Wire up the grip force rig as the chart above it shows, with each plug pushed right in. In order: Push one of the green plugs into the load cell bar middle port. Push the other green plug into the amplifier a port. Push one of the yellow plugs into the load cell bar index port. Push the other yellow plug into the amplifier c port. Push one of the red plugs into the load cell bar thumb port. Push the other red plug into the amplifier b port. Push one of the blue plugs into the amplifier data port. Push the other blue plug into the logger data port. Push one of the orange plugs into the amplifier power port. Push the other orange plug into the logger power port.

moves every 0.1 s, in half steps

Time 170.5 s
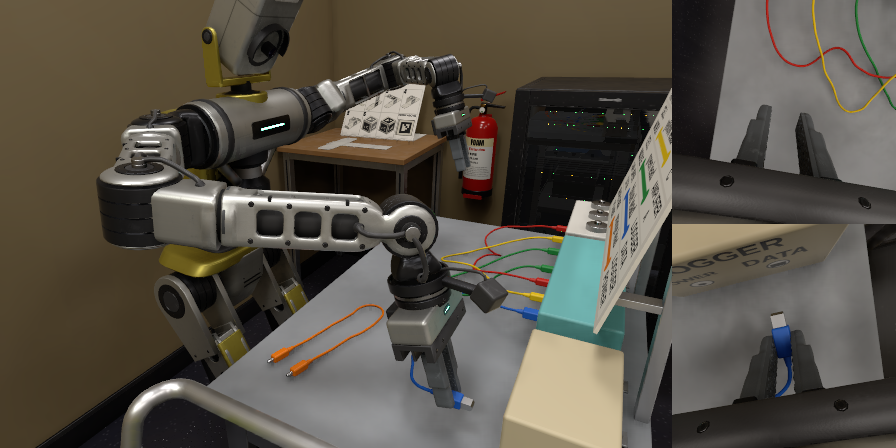C521 R530600361524596485448500414015e445540373 L570569508525596486449501414025e539520585

R511504484
R512504481
R514502480
R515502482
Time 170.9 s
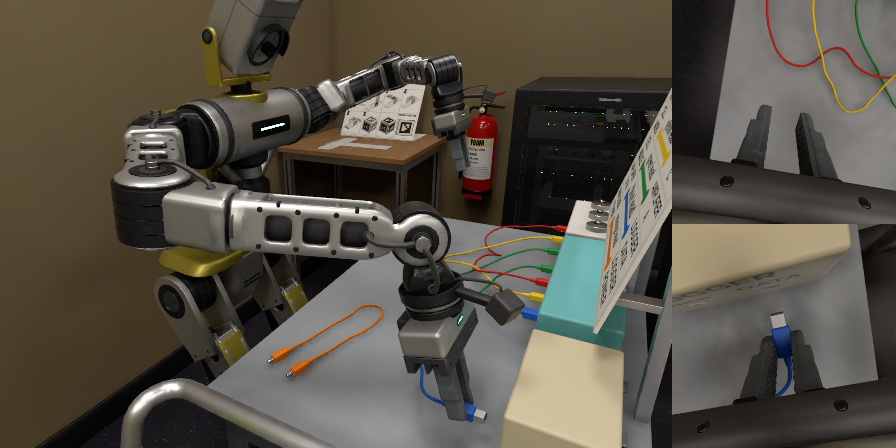C521 R533601357524596485448500414015e448541374 L570569508525596486449501414025e539520585

R515502486
R512500488
R510500494
R509500495
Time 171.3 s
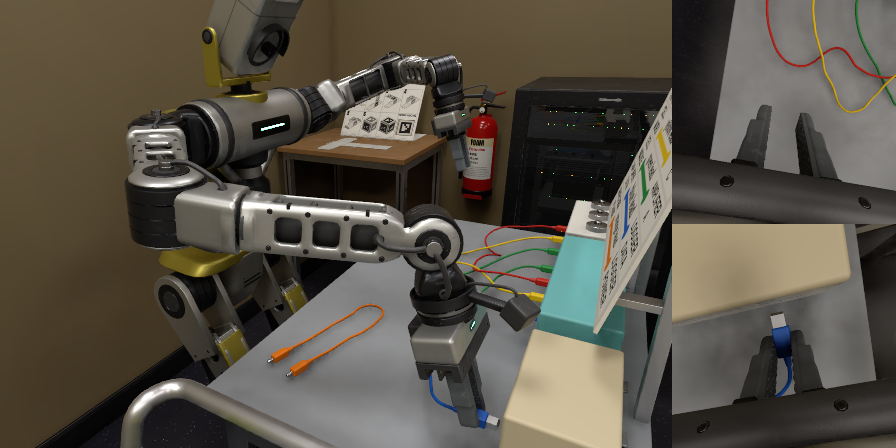C521 R535601355524596485448500414015e451542375 L570569508525596486449501414025e539520585

R507500496
hold
hold
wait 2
R502502499
